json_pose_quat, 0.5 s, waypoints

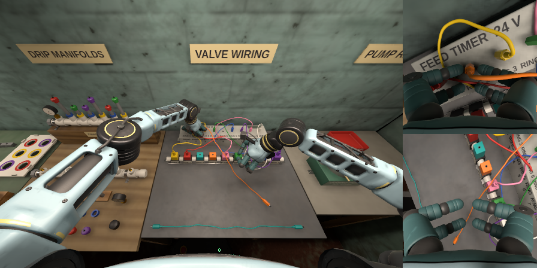R 415 -158 170, 12 44 -89, 94 -35 -4, 12, tips 19 -16 107, 19 11 106, -19 11 106, -19 -15 106. L 645 34 76, 24 -11 -96, -43 -90 -1, 19, tips 19 19 109, 19 -17 108, -19 -15 108, -19 16 108. Base. Head 0 49. Camera 132 -2 650, 66 0 -75, 0 -100 0
{"right": {"position": [0.415, -0.158, 0.170], "rotation": [0.152, -0.800, -0.550, -0.182], "gripper": 0.012, "thumb": [0.019, -0.016, 0.107], "index": [0.019, 0.011, 0.106], "middle": [-0.019, 0.011, 0.106], "ring": [-0.019, -0.015, 0.106]}, "left": {"position": [0.645, 0.034, 0.076], "rotation": [0.025, 0.967, -0.219, 0.131], "gripper": 0.019, "thumb": [0.019, 0.019, 0.109], "index": [0.019, -0.017, 0.108], "middle": [-0.019, -0.015, 0.108], "ring": [-0.019, 0.016, 0.108]}, "base": [0.000, 0.000, 0.000], "head": [-0.001, 0.850]}

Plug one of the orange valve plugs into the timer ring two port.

{"right": {"position": [0.360, -0.212, 0.124], "rotation": [0.069, -0.877, -0.475, -0.031], "gripper": 0.016, "thumb": [0.019, -0.016, 0.109], "index": [0.019, 0.016, 0.109], "middle": [-0.019, 0.016, 0.109], "ring": [-0.019, -0.016, 0.109]}, "left": {"position": [0.637, 0.038, 0.098], "rotation": [0.028, 0.967, -0.218, 0.131], "gripper": 0.026, "thumb": [0.019, 0.020, 0.109], "index": [0.019, -0.022, 0.110], "middle": [-0.019, -0.019, 0.109], "ring": [-0.019, 0.019, 0.109]}}
